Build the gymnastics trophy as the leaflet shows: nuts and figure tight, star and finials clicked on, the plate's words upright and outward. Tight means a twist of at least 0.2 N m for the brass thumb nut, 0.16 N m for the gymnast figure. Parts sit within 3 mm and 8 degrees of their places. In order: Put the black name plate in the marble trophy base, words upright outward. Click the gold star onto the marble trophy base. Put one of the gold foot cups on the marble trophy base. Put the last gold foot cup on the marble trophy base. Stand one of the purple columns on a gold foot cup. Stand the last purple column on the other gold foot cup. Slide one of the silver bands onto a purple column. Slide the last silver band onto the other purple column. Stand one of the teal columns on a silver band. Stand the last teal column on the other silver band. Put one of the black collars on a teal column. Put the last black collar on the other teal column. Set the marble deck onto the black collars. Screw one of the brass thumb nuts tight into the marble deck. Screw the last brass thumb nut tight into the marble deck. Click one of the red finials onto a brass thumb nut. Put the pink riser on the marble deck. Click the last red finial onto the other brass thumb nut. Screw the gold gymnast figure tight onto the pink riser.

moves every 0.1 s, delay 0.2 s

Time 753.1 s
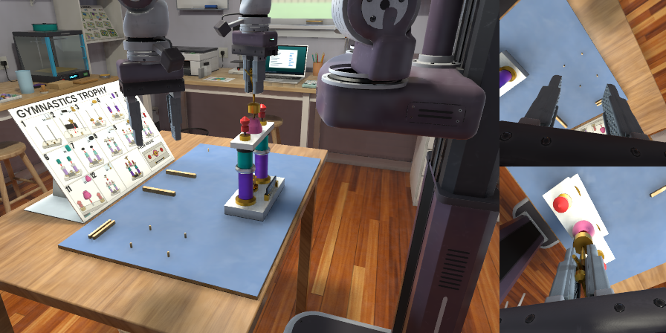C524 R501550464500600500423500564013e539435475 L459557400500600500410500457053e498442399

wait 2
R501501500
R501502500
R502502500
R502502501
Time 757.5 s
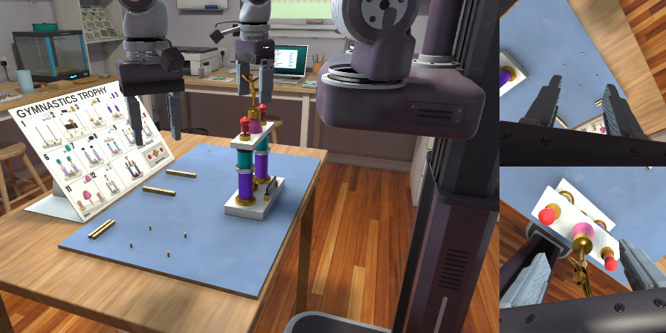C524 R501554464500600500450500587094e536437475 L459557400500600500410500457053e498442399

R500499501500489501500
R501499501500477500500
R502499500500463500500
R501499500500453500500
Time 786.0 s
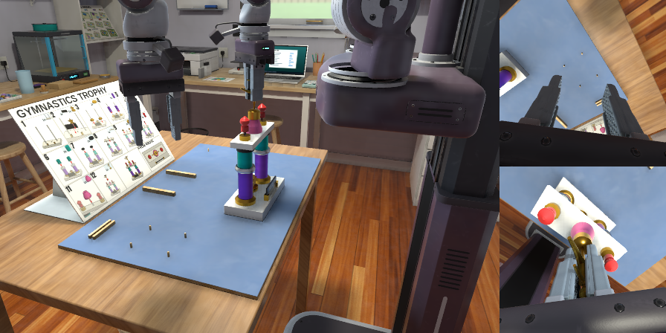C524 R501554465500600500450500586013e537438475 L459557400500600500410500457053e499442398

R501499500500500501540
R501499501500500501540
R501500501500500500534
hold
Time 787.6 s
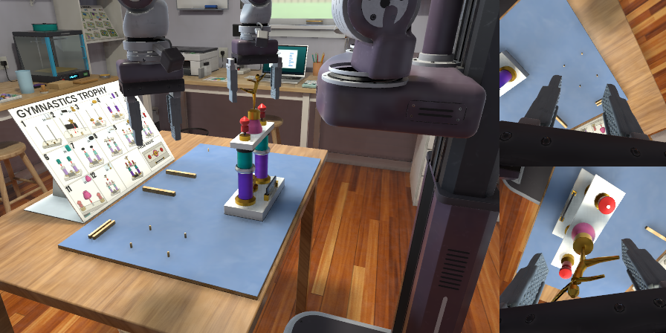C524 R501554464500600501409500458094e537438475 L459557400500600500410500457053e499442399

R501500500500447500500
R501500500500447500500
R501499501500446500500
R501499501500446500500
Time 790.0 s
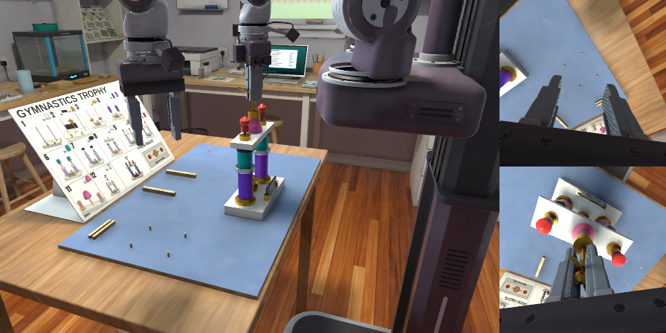C524 R501554465500600500521500402013e537438475 L459557400500600500410500457053e499442399

R501500500500553500500
R501500500500553500500
R501500500500554500500
R500500500500554501500
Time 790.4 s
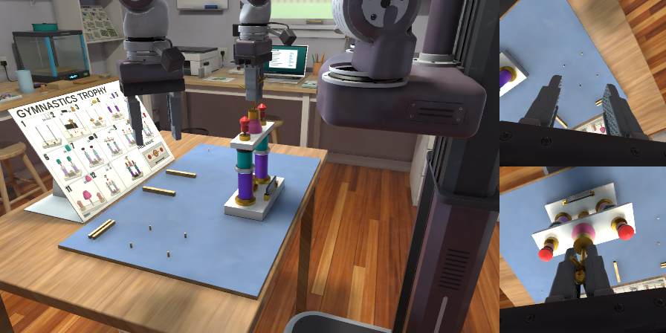C524 R501554464500600500447500415013e537439475 L459557400500600500410500457053e499442399

R500500500500554501500
R501500500500553500500
R501500501500553500500
R500500501500554500500
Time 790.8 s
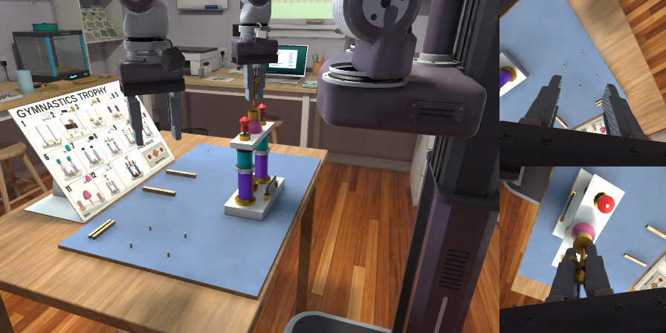C524 R501554464500600500405500469013e537439475 L459557400500600500410500457053e499442399

R500500501500554500500
R501500501500554501500
R501500501500548501500
R501500501500537500500
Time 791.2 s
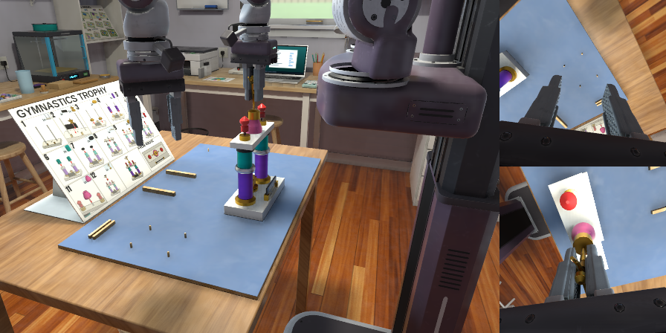C524 R501554464500600500416500554013e537439475 L459557400500600500410500457053e499442398

R502500501500523500540
R502500501500511500540
R501500501500503500540
R501499500500500500540
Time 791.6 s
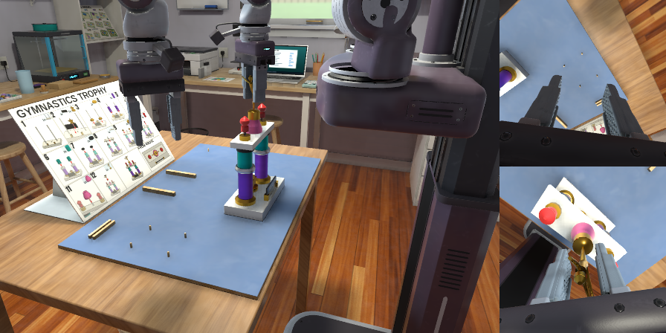C524 R501554464500600501448499585033e537439475 L459557400500600500410500457053e499442399

R502499500500499500540
R502499500500499500540
R501499501500500500540
R501499501500500500518
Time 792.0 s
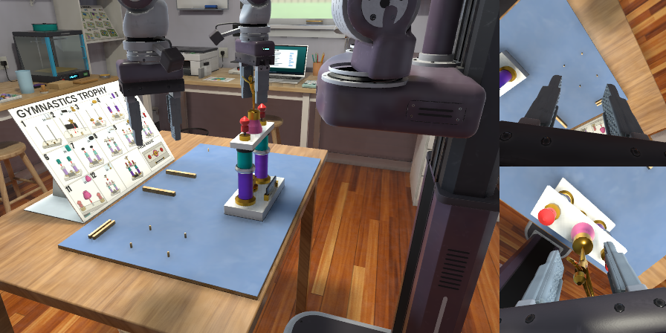C524 R501554464500600501450499586060e537439475 L458557400500600500410500457053e499442399

hold
hold
R502500500500494500500
R501500500500484500500
R501499500500470500500
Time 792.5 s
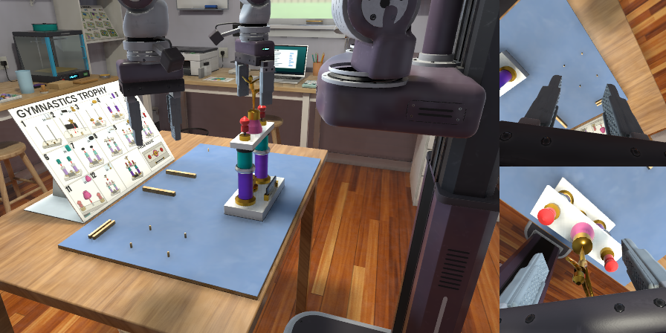C524 R501554464500600501450500586094e537439475 L459557400500600500410500457053e499442399

R501499500499457500500
R501499501499450500500
R502499501500447500500
R502499500500446500500
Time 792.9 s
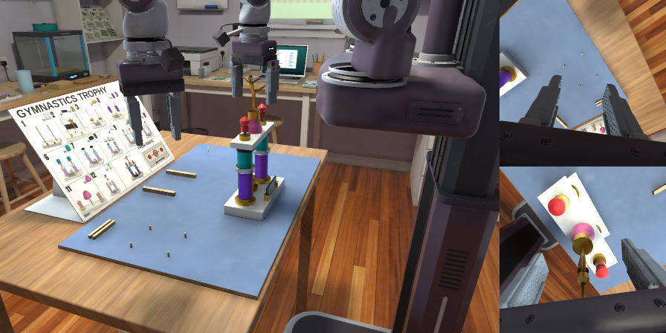C524 R500554464500600500419500559094e537439475 L459557400500600500410500457053e499442399

R501500500500447500500
R501500501500447500500
R501500500500447500500
R501499500500447500500
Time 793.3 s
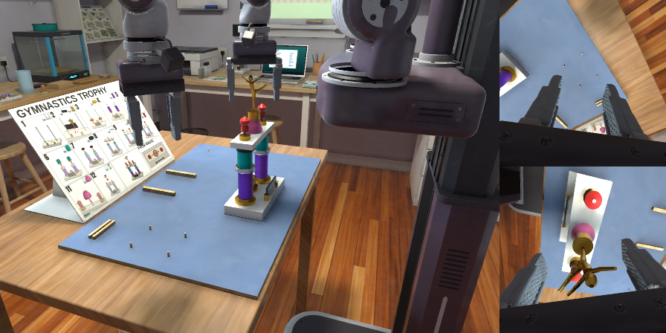C524 R501554464500600500401500486094e537439475 L459557400500600500410500457053e499442399

R502499500500446500500
R502499501500446500500
R502500501500447500500
R501500500500447500500
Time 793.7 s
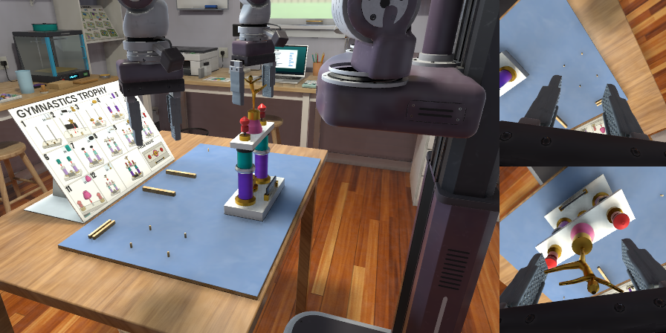C524 R500554464500600500432500426094e537439475 L459557400500600500410500457053e499442399

R501499500500446500500
R501499500500452500500
R502499501500463500500
R502499501500477500500
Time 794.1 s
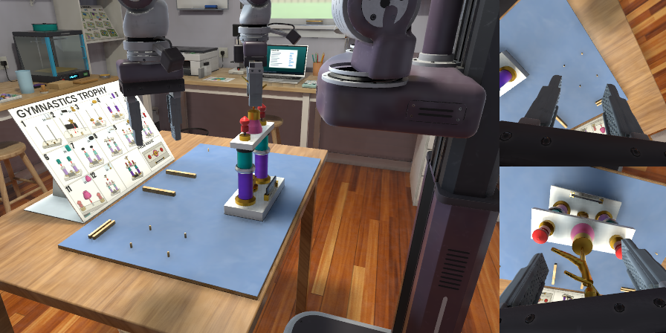C524 R501555464500600500505500400094e537439475 L459557400500600500410500457053e499442399

R501499501500490500500
hold
hold
R502500500500500500460
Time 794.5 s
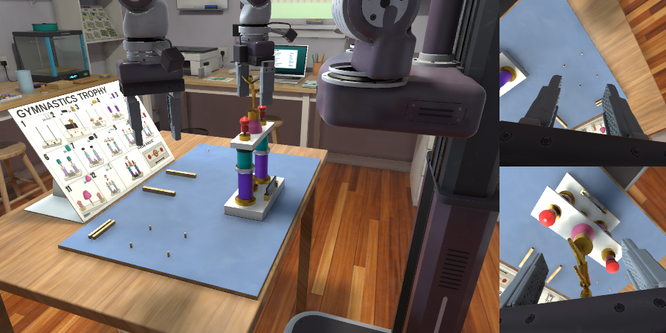C524 R501554464500600500550500414094e537439475 L459557400500600500410500457053e499442399

R502500500500500500460
R502499500500500500460
R501499500500500500460
R501499501500500500460
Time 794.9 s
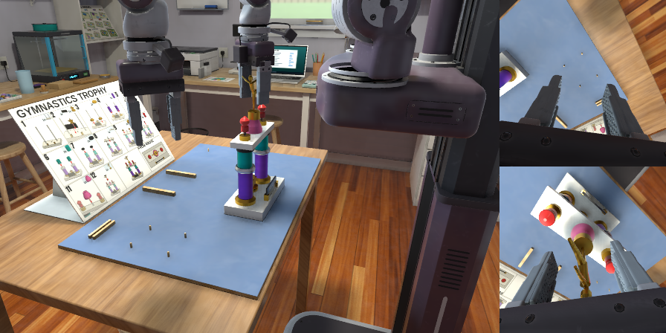C524 R501555464500600500550500414054e537439475 L459557400500600500410500457053e499442399

R501499501500500500481
hold
hold
R501499501500506500500
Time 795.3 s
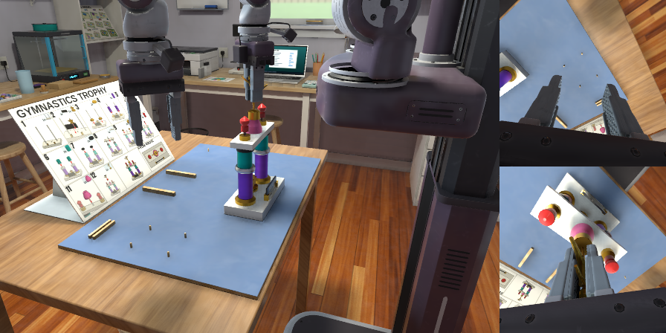C524 R501555464500600500550500414013e537439475 L459557400500600500410500457053e499442399

R501499501500517500500
R501499501500530501500
R502499501500543501500
R502499501500551500500
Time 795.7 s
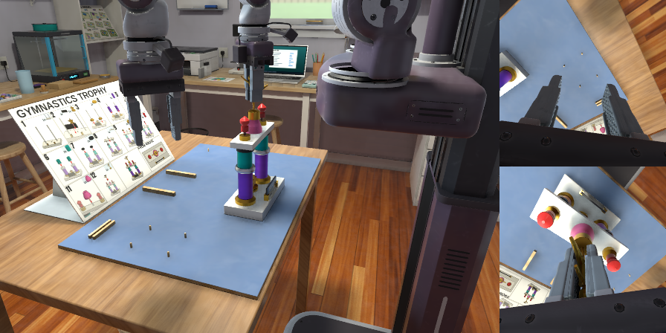C524 R501555464500600500541500409013e537439475 L459557400500600500410500457053e499442399

R502499501500553500500
R502499501500553501500
R502499501500553501500
R502499501499554501500
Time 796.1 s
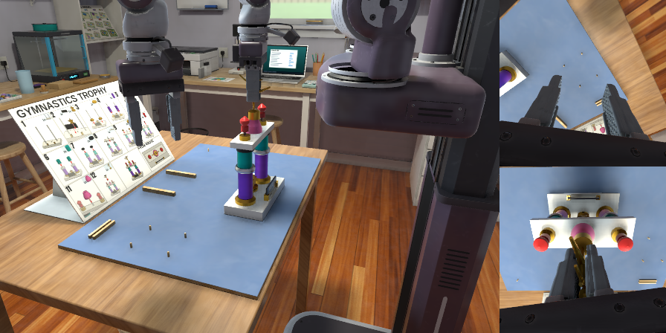C524 R500555464500600501473501404013e537439475 L458557400500600500410500457053e499442399

R503499500499554501500
R503499500500554500500
R502499500500553500500
R502499500500553500500
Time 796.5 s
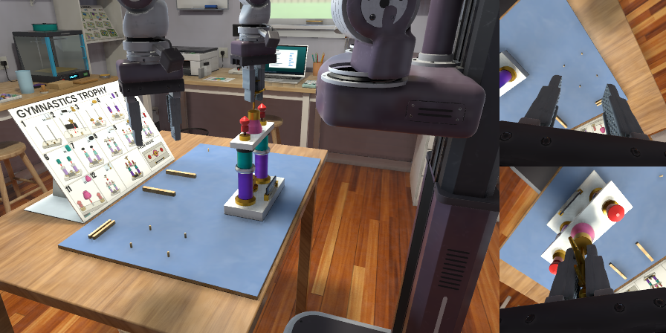C524 R500555464500600500413500451013e537439475 L458557400500600500410500457053e499442398

R501499500500554501500
R501499500500554501500
R501499500500554501500
R501499500501548500500
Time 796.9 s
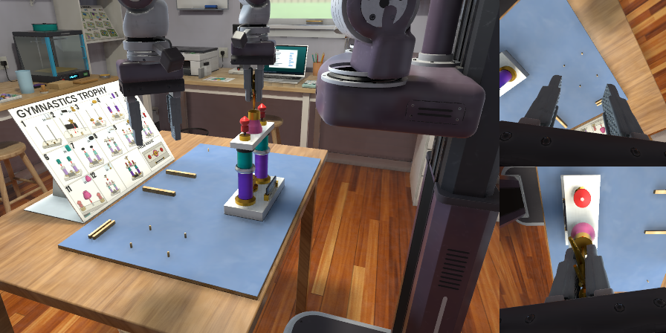C524 R500555464500600500404500527013e537439475 L458557400500600500410500457053e499442399

R501499500501537500500
R501499499500524500500
hold
hold
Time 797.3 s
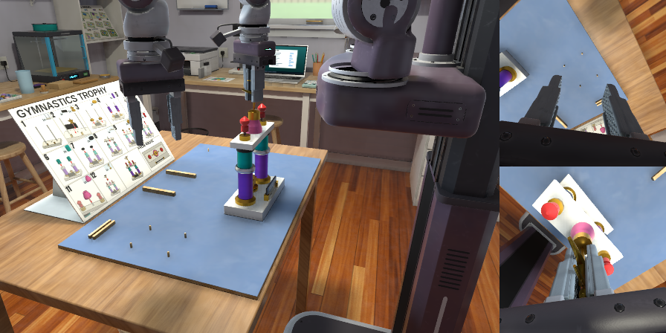C524 R501555465500600500438500578013e537439475 L459557400500600500410500457053e499442399

hold
R500499499500500501540
R500499499500500501540
R501499499500500500540
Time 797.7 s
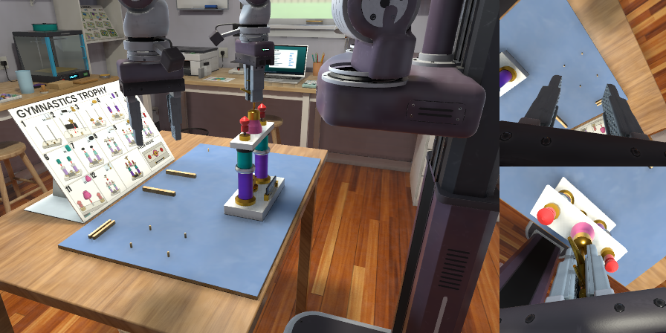C524 R501555465500600500450500587013e537439475 L459557400500600500410500457053e499442399

R501500500500499500540
R501500501500499500540
hold
hold
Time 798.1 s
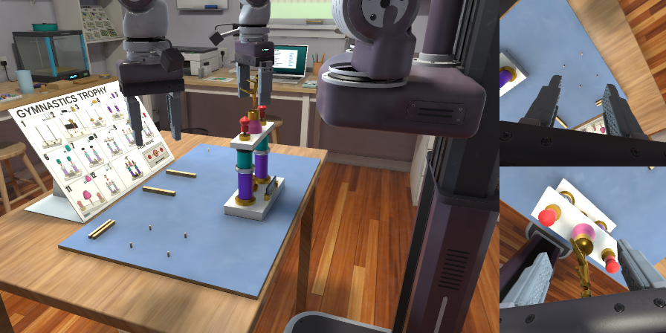C524 R500555464500600500450500586094e537439475 L459557400500600500410500457053e499442398

hold
R502499500500494500500
R502499500500484500500
R502499501500471500500
R501499501500457500500
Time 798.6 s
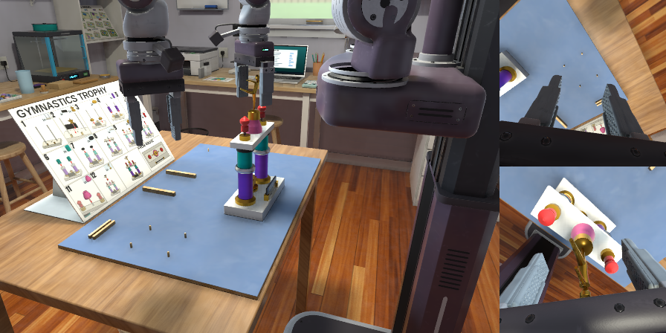C524 R500555464500600500449500586094e537439475 L459557400500600500410500457053e499442399

R501499501500449500500
R502499500500447500500
R502500500500447500500
R502500500500447500500
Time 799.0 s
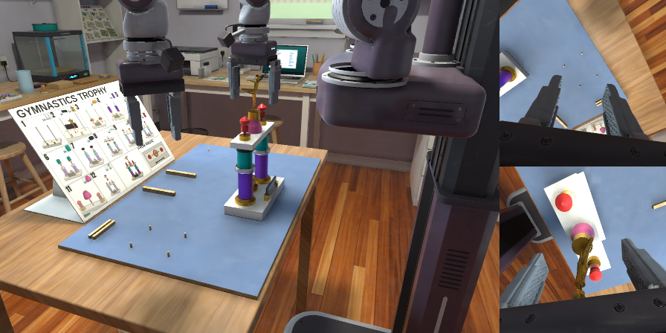C524 R500555464500600500414500551094e537439475 L459557400500600500410500457053e499442399

R501499500500446500500
R501499501500446500500
R501499501500447500500
R502499500500447500500
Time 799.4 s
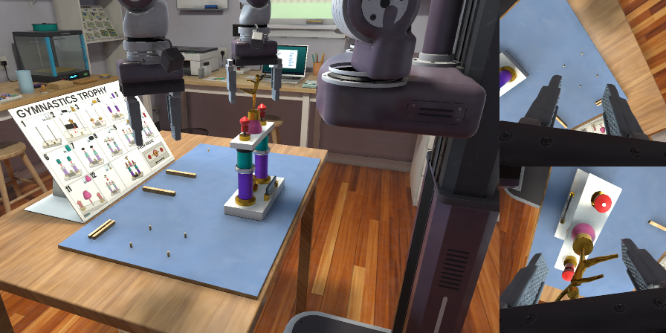C524 R501555464500600501406500467094e537439475 L459557400500600500410500457053e499442399

R502499500500447500500
R502499500500447500500
R501499501500446500500
R501499501500446500500
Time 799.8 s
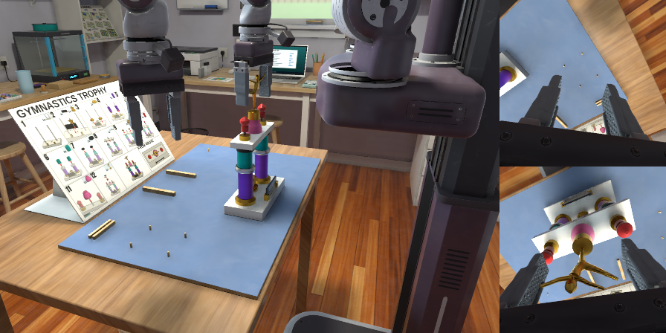C524 R501555464500600500457500410094e538439475 L459557400500600500410500457053e499442399

R501499501500453500500
R502499501500463500500
R501499501500476500500
R501499500
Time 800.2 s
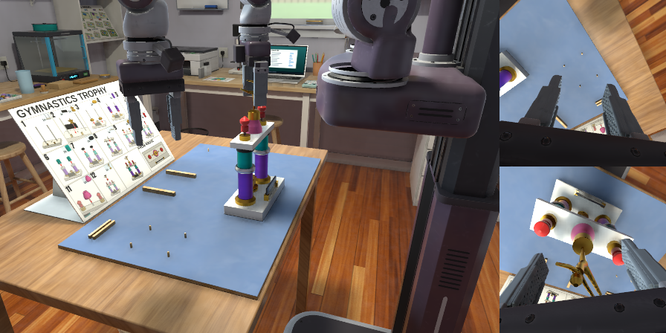C524 R501555464500600500531500405094e538439475 L459557400500600500410500457053e499442399

R501499500500498500500
hold
R502500500500500500460
R502500500500500500460
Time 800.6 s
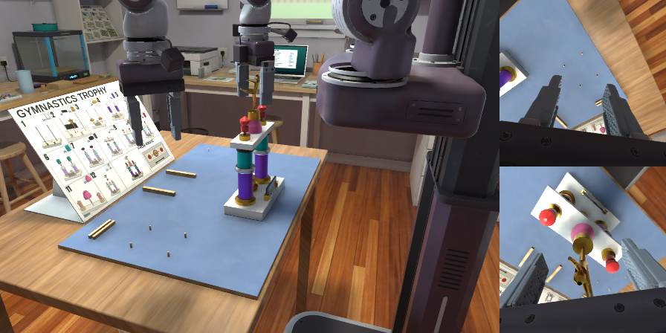C524 R501554464500600500550500414094e538439475 L459557400500600500410500457053e499442399

R501499501500500500460
R501499501500500500460
R501499500500500500460
hold
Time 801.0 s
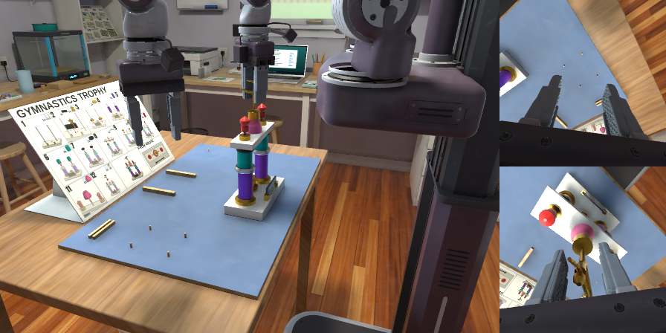C524 R501555464500600500550500414040e537439475 L459557400500600500410500457053e499442399

hold
R502499500
R502499500500506500500
R502499500500517500500
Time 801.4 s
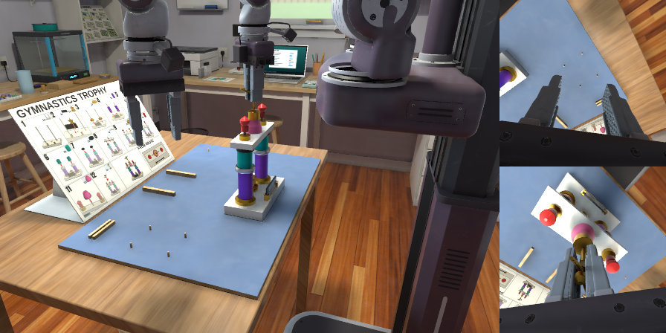C524 R501554465500600500551500414013e537439475 L459557400500600500410500457053e499442399

R502499500500530500500
R501500500500543500500
R501500500500551500500
R501500500500553500500
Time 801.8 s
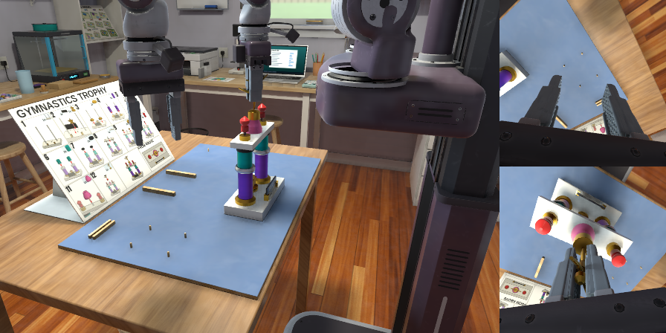C524 R501555465500600500521500402013e538439475 L459557400500600500410500457053e499442399

R501500500500553500500
R501500500500554500500
R501500500500554500500
R500500500500553500500
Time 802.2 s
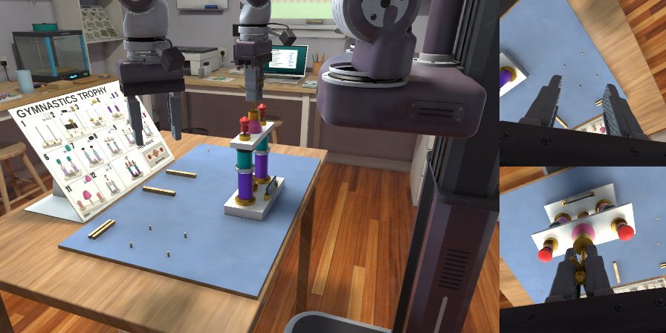C524 R501555464500600500447500415013e537439475 L459557400500600500410500457053e499442399

R500500500500553500500
R500500500500554500500
R500500500500554500500
R500500500500554500500
